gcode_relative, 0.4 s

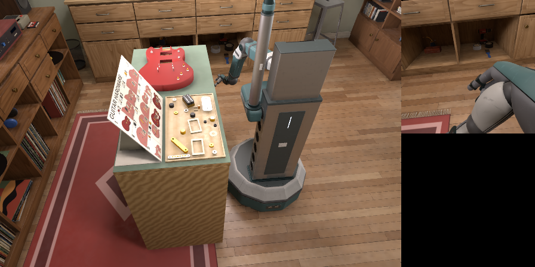R 666 282 463, 27 67 -70, 93 -37 0, 58, tips 15 -4 125, 15 94 127, 6 44 74. Base. Camera -1109 513 1728, 69 -4 -72, -8 -100 -2

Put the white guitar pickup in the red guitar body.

G91 G1 X0.3 Y0.1 Z-12.5 A0.0 B0.0 C0.0 S58.4
